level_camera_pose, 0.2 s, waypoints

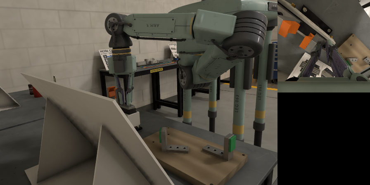R -59 185 665, 0 100 0, 98 0 -20, 14. Base. Camera 315, -2 24 97, 100 7 0
R485546416500600500598500480014 B500500500

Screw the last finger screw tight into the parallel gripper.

R485546416500600500598500521014
